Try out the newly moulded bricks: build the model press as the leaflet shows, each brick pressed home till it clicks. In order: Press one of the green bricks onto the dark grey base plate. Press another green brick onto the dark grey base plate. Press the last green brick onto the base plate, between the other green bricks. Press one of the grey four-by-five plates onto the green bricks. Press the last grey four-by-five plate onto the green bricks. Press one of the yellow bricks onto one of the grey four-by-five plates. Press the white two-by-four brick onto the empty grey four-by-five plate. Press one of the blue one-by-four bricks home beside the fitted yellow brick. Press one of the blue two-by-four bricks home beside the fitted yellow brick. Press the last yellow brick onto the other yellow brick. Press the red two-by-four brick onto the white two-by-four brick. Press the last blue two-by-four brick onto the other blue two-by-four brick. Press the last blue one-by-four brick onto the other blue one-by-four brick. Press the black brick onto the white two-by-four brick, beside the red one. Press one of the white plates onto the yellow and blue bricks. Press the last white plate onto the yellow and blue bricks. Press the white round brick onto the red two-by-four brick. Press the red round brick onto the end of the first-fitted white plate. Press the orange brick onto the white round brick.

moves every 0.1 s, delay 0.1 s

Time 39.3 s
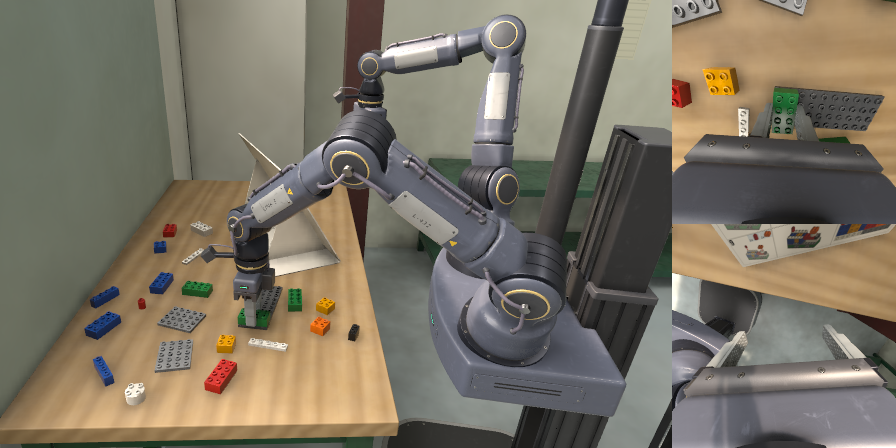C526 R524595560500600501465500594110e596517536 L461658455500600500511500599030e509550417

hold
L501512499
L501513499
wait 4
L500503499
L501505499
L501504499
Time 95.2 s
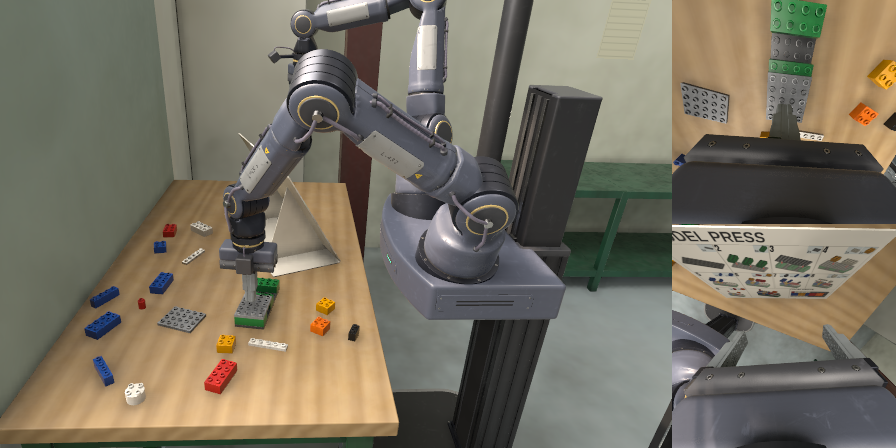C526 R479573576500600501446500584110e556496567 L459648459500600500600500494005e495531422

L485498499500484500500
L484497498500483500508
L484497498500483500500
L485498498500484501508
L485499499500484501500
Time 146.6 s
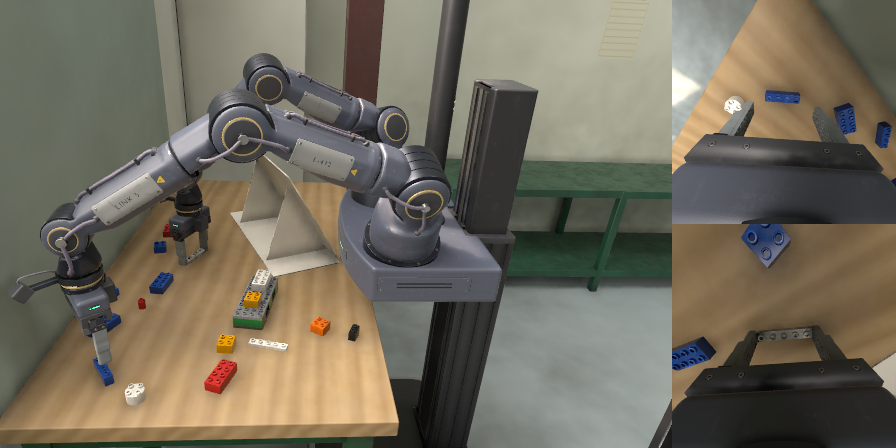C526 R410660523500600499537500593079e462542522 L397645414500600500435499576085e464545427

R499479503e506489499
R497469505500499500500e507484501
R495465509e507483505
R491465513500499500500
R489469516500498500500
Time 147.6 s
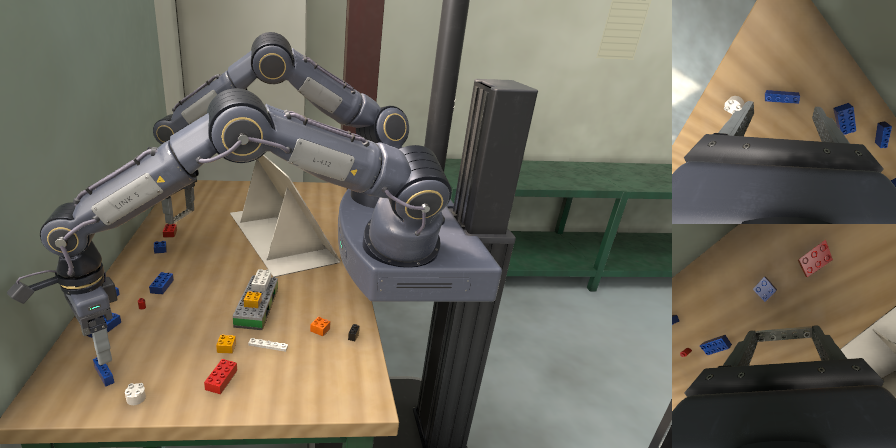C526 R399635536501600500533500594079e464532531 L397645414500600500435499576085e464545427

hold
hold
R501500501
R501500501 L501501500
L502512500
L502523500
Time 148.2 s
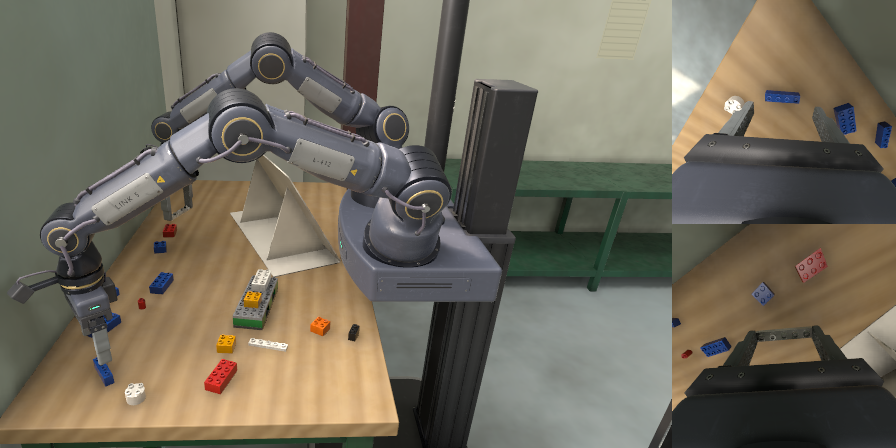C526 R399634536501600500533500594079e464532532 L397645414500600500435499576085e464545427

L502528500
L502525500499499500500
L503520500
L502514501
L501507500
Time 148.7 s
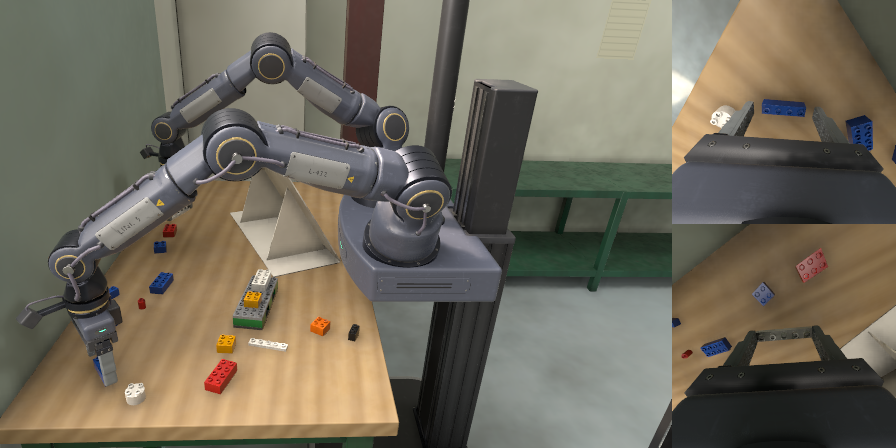C526 R399634536501600500533500594079e464532532 L398658414500600500434500575085e461554427

hold
hold
L501498501500500500460
L501498501500500500460
L501499501500500500460
L501499500500500500460
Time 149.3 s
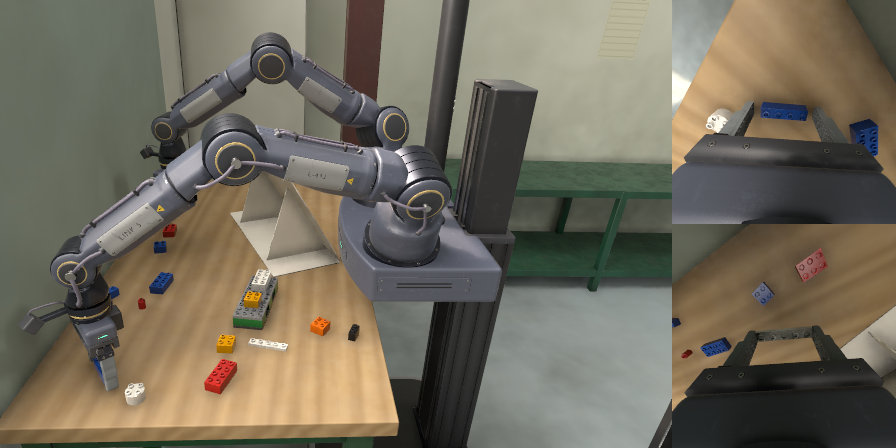C526 R399634536501600500533500594079e464532532 L398659414500600500434500575078e461555427

L501499500500500500460
L501499501500500500490
L501499501500500500490
L501499501500500500490
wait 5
L501489500
L502479500
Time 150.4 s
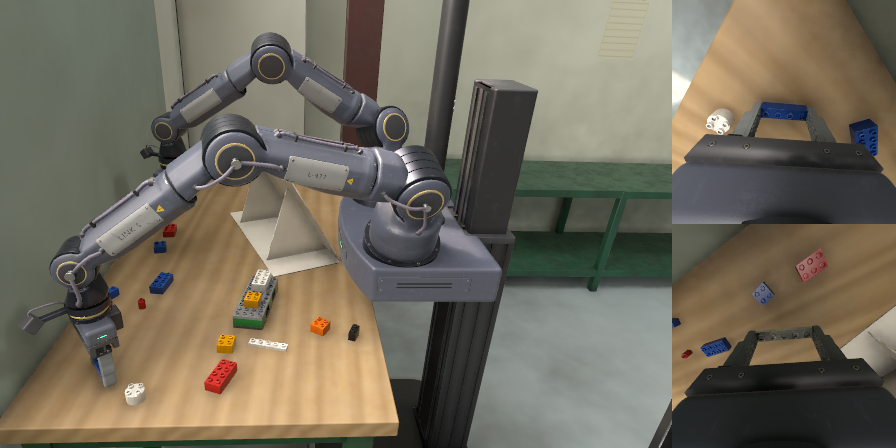C526 R399634536501600500533500594079e464532532 L398659414500600500434500575062e461555427

L504475502500497500500
L507478505500493500500
L513481511500490500500
L520483517500489500500
L527484524500489500500
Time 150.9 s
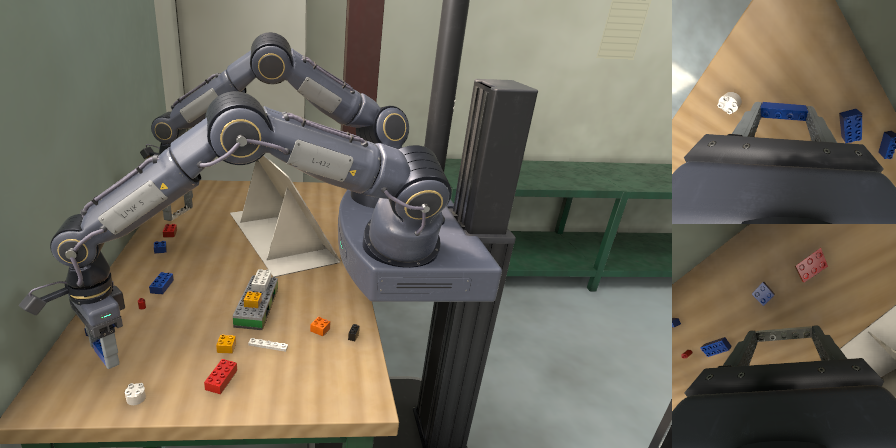C526 R399634536501600500533500594079e464532532 L400649416500600500428500570062e464545428

L530486527500489500500
L534488530500490500500
L537490531500489499500
L539491531500489499500
L541492531500489500500
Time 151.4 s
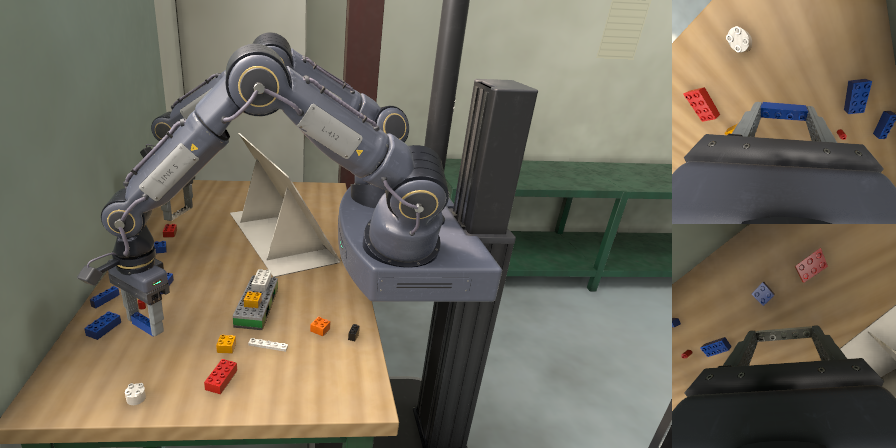C526 R399634536501600500533500594079e464532532 L416643430500600500416500554062e471528436

L540494531500489500500
L538496531500489500500
L535499530500490499500
L535501529500491499500
L536502528500491500500
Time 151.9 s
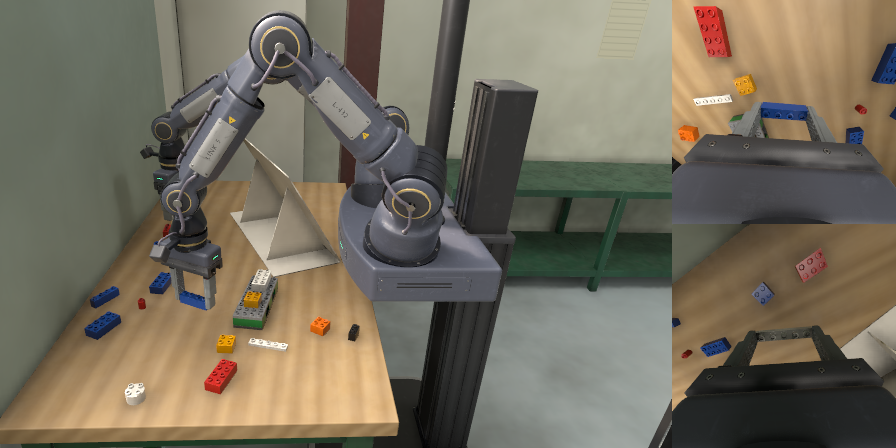C526 R399634536501600500533500594079e464532532 L435641446500600500407500537062e479516447

L537502529500491500500
L537502530500491500500
L535503530500491500500
L531503527501491500500
L525504523501491500500
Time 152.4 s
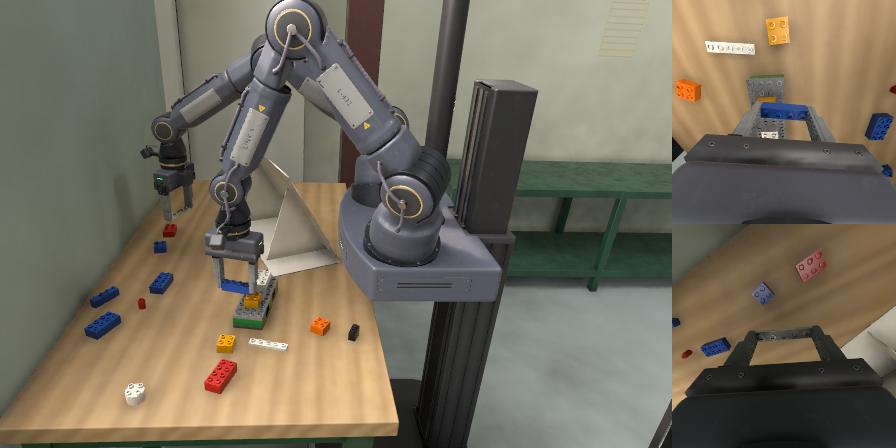C526 R399634536501600500533500594079e464532532 L452642461500600500402500521062e484511460

L515506514500493499500
L508509507500495499500
L502514502500497500500
L501516501
L501511500
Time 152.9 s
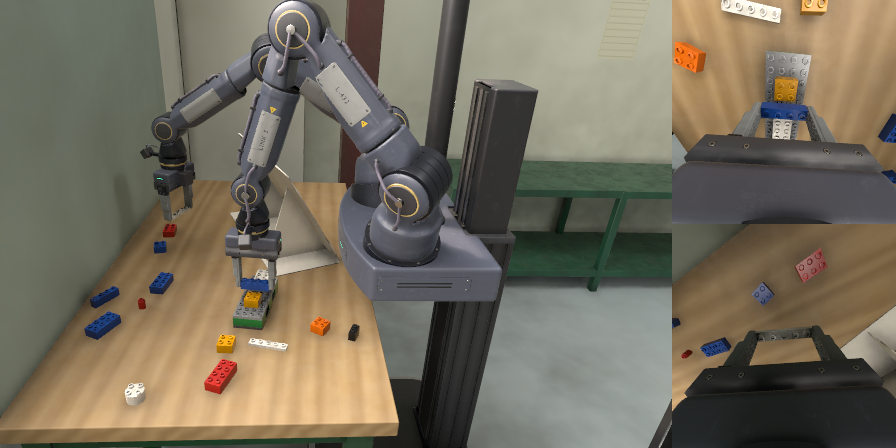C526 R399634536500600500533500594079e464532532 L459647468501600500400501509062e482515467

L500504500
hold
hold
hold
L502499499
L502500499
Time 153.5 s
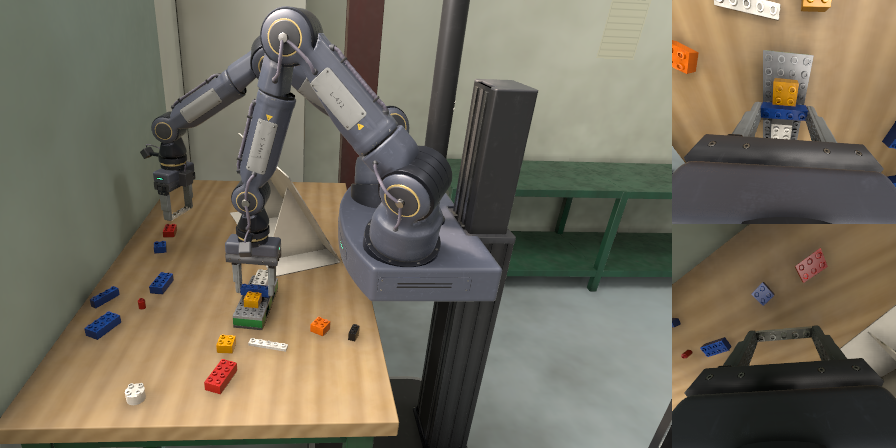C526 R399634536501600500533500594079e464532532 L459650468500600500400500510062e481515467

hold
hold
L501500500
L501501500
hold
hold
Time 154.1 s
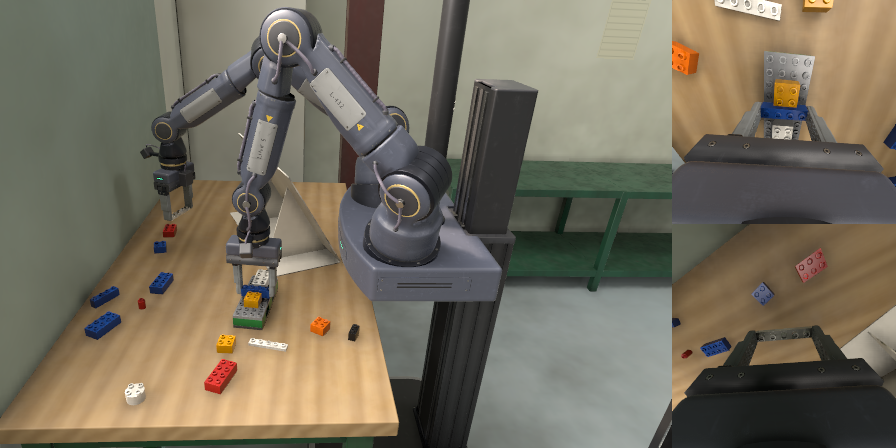C526 R399634536501600500533500594079e464532532 L459650468500600500400500510062e481516467

L501500500
hold
L501501499
hold
hold
L501500499
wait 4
L501501500
L501504500
L501506500
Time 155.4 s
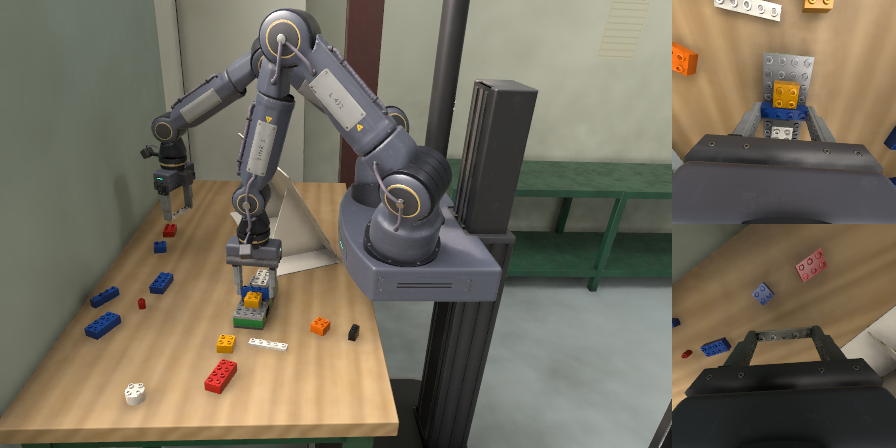C526 R399634536500600500533500594079e464532532 L460651468500600500400500510062e480516467

L501507500
L501506500
L501506500
L501507500
L501508500
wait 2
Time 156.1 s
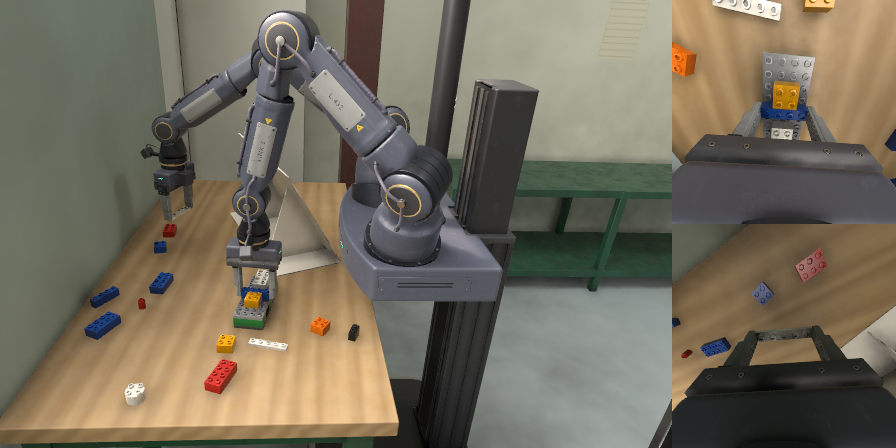C526 R399635537500600500533500594079e464532532 L459651468500600500400500510062e480517467

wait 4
L501498500
L501496500500500500514
hold
hold
hold
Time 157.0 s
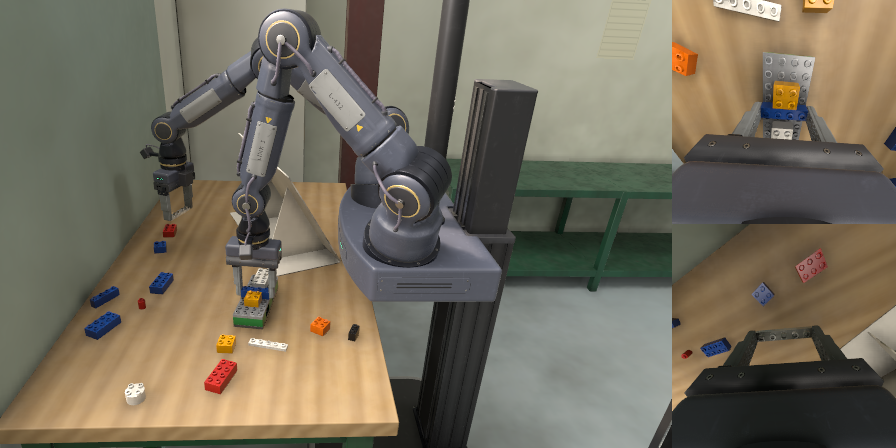C526 R398634536501600500533500594079e464532532 L460651468500600500400500510063e480516467

hold
hold
L501498500
L501494499
L501488499
L500483499
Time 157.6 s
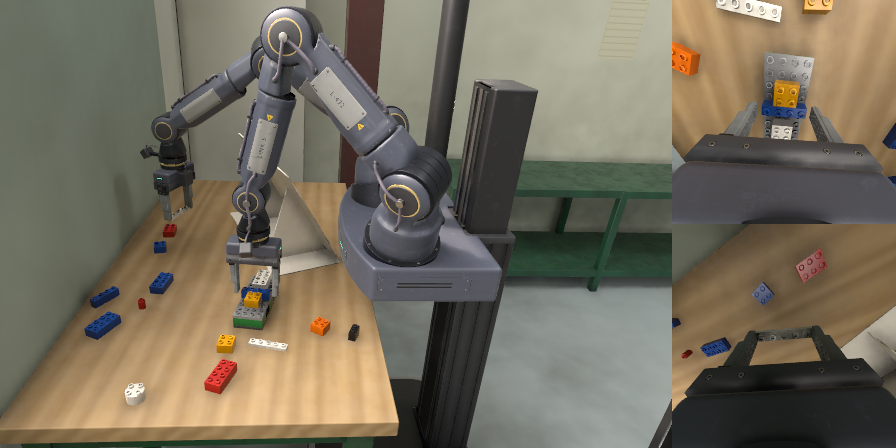C526 R399634536501600500533500594079e464532532 L460649468500600500400500509076e481515466

L500481500
L500487500
hold
hold
hold
hold
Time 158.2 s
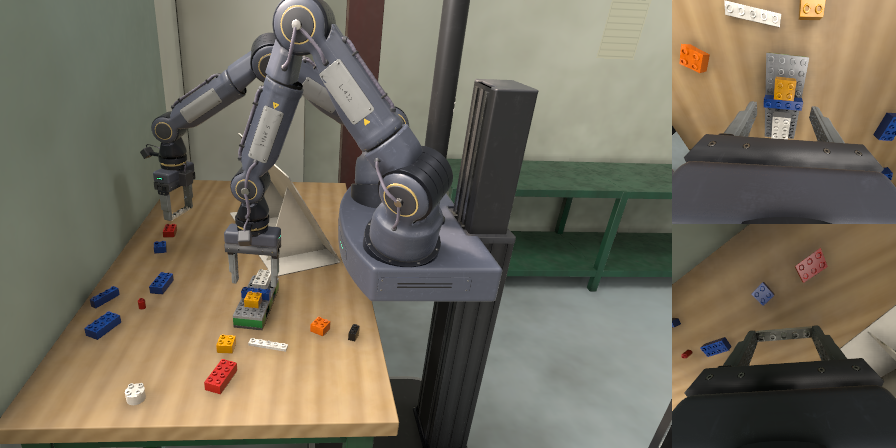C526 R399634536501600500533500594079e464532532 L459643467500600500400500510076e486511466

hold
hold
L501500500
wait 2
L496498498500504500500
L490497497500508500500
L484496496500512501500
L480496496500514501500
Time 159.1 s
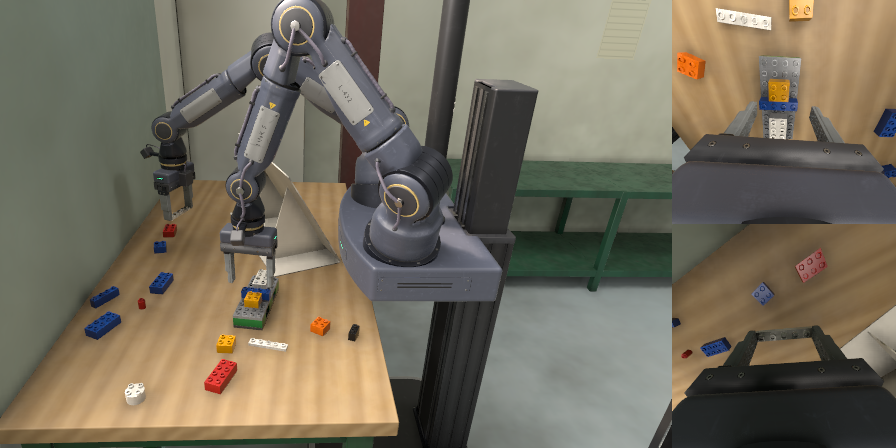C526 R399634536500600500533500594079e464532532 L456642467500600500401500517076e486511465

L477496496500516500500
L476496496500516500504
L476496495500516500500
L477496494500516501500
L477497494500517501500
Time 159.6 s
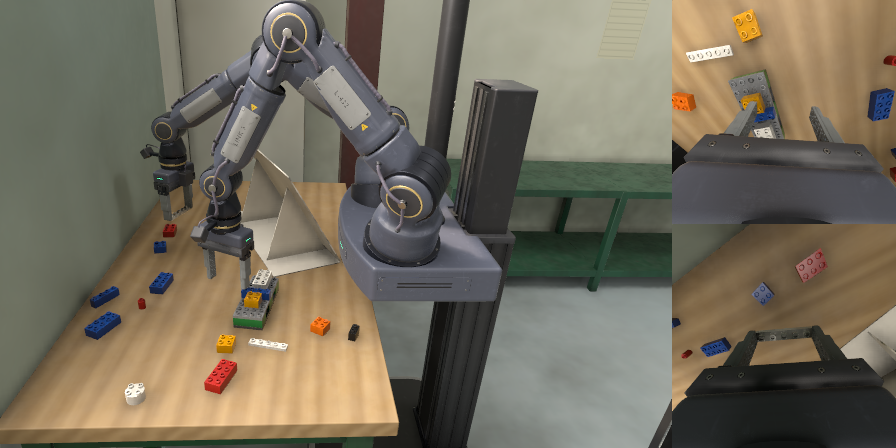C526 R399634536500600500533500594079e464532532 L443640464500600500412500547076e482513458

L478498494500516500505
L478499494500516500500
L479500493500516500497
L479500493500516500500
L479501492500516500500
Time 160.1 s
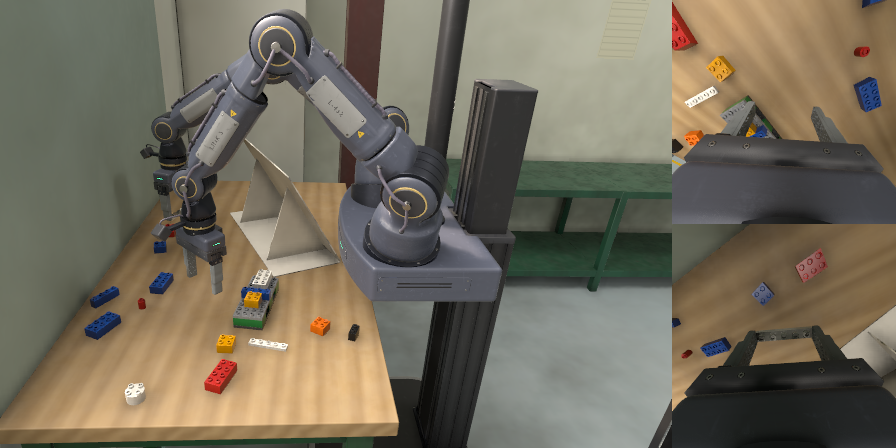C526 R399634536500600500533500594079e464532532 L432640461500600500427500569081e478517453

L479501493500516501500
L479501493501516501500
L479501493500516500500
L478502493500516500500
L479501494500516500505
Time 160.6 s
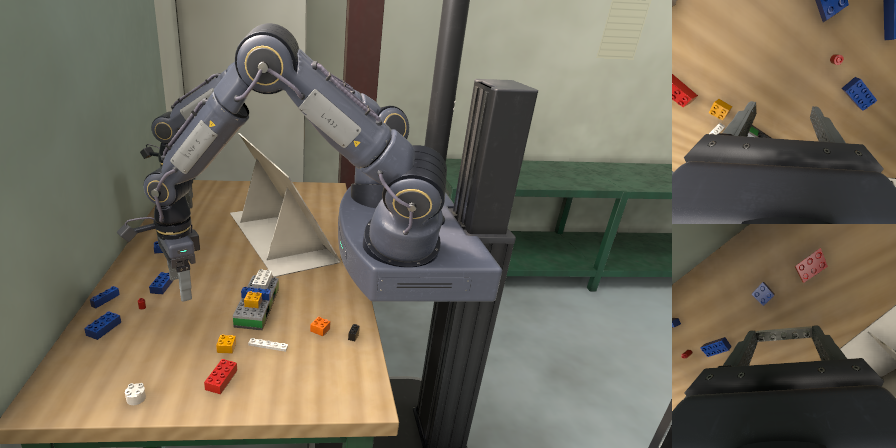C526 R399634536500600500533500594079e464532532 L420641456500600500453500588078e472524446

L479501493500516501500
L479502493500516501500
L478503492500516500500
L478503493500516500500
L478503493500516500500
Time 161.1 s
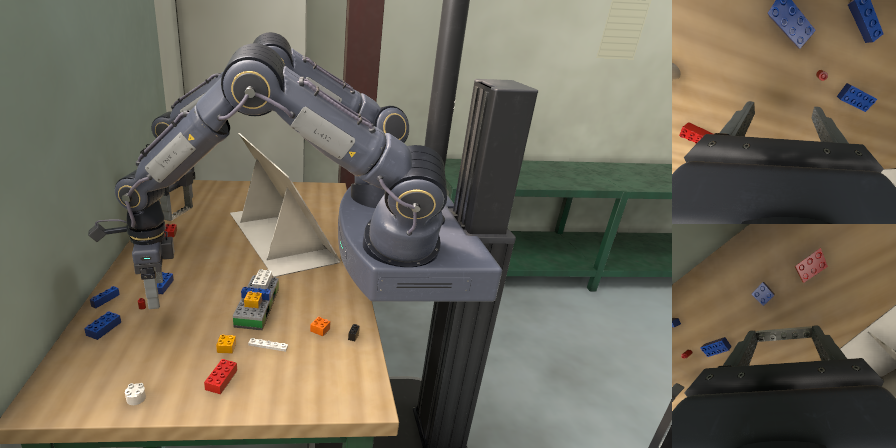C526 R399634536500600500533500594079e464532532 L408643452500600500480500598083e467532442

L478503494500516501500
L477504494500516501503
L477504495500516501500
L478504496500516500500
L477506496500517500500
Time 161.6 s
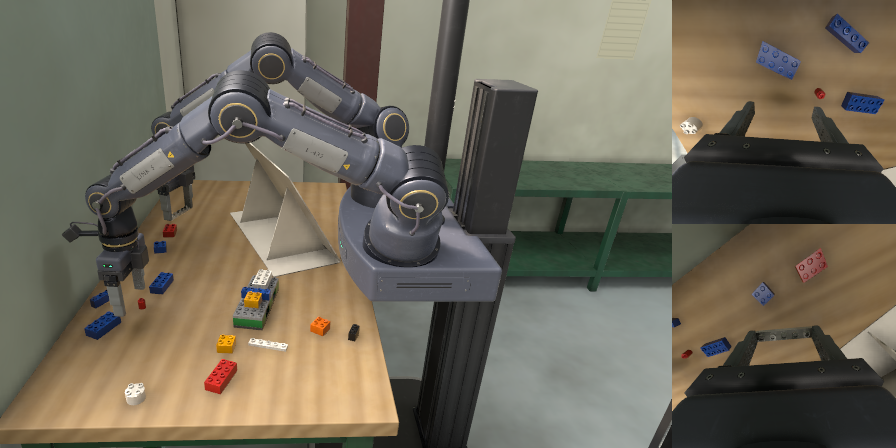C526 R399634536500600500533500594079e464532532 L396645449500600501509499600085e462543439

L477508496500516500496
L477510496500515501500
L480509498500513501500
L484508498499510501506
L489506499499507501500
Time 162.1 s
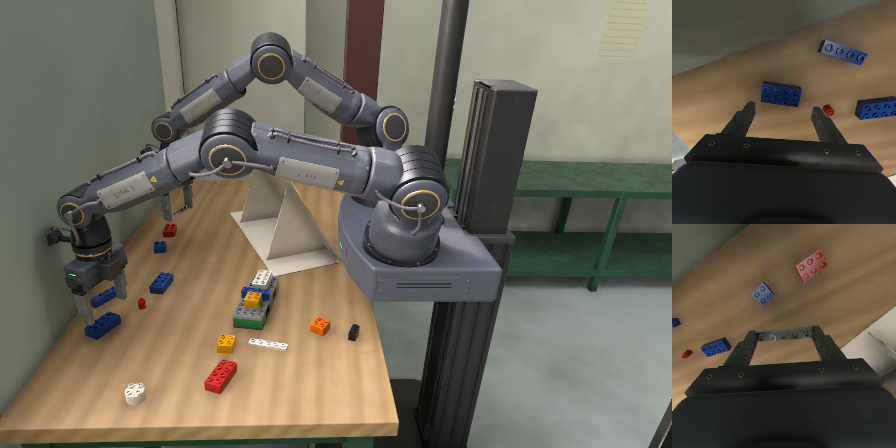C526 R399634536500600500533500594079e464532532 L385650447500600500534500594081e457559441

L494503500500504500500
hold
L501500500
hold
hold
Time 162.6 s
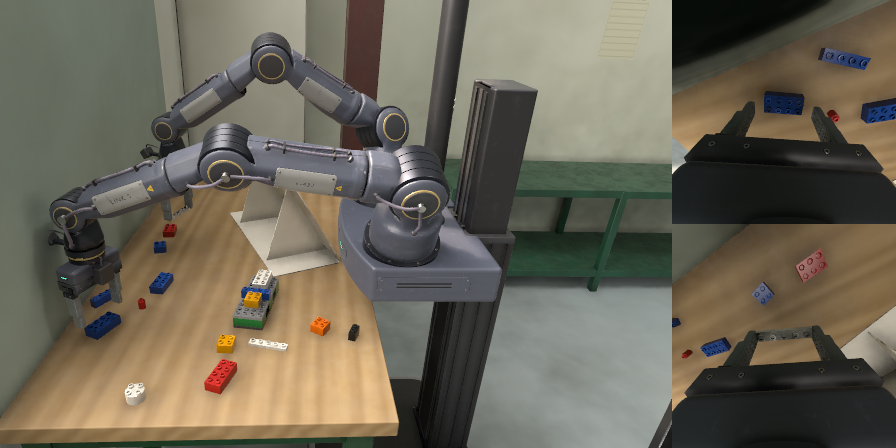C526 R399634536501600500533500594079e464532532 L384651447500600501537499593082e456563441

hold
hold
hold
L502498501
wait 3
L502507500
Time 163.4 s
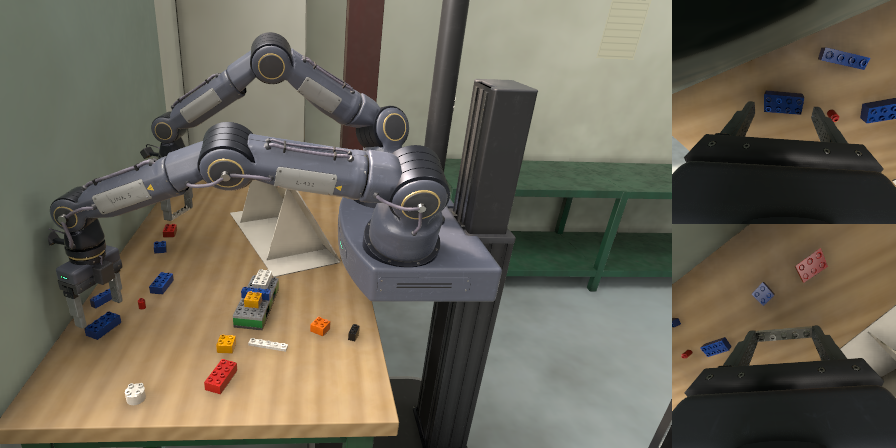C526 R399634536501600500533500594079e464532532 L384651447500600500537499593082e456562441

L503514500
L503517500
L502514499500500501500
L502511500
L501508500
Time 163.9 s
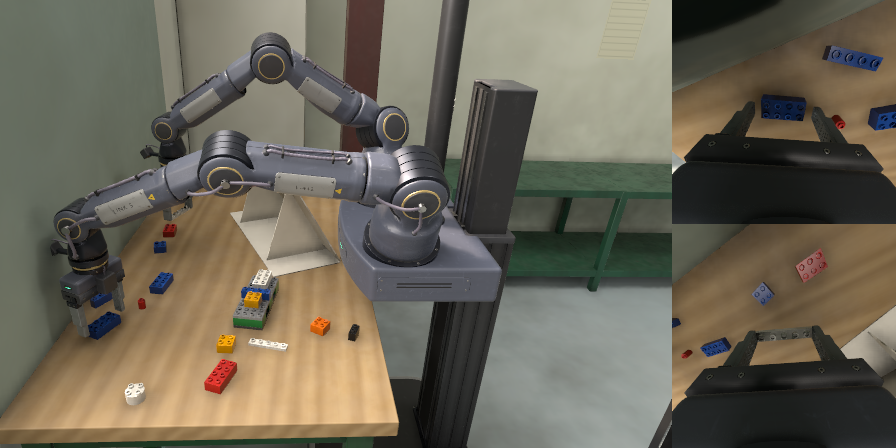C526 R399634536501600500533500594079e464532532 L384658447500600501537500593082e456567441

L501504500
hold
hold
L501498501500500500460
L501499501500500500460
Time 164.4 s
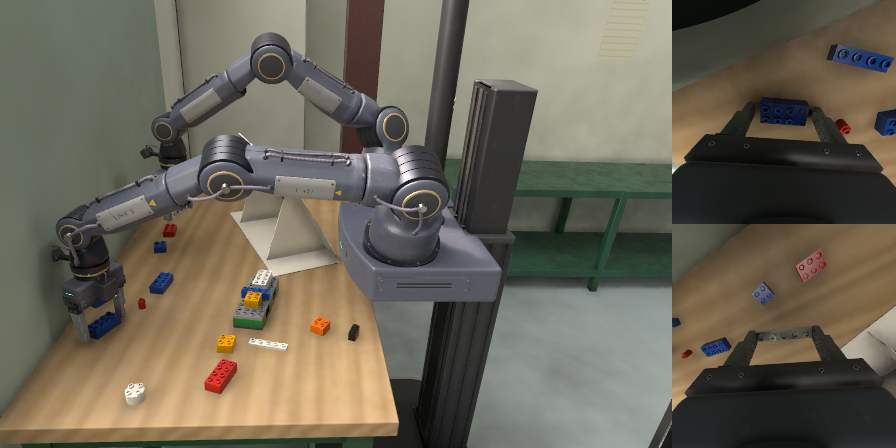C526 R399634536501600500533500594079e464532532 L384660447500600501537500593082e456568441

L502499501500500500460
L502499500
hold
L501499500500500500460
L501499500500500500490
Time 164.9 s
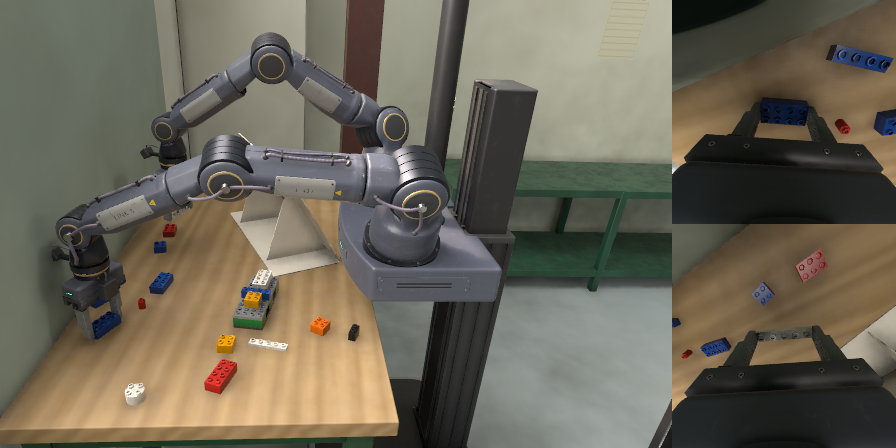C526 R399634536501600500533500594079e464532532 L384660447500600501537500593063e456568441

L502499500500500500490
L502499500500500500490
hold
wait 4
L501489500
L502479500500501501500
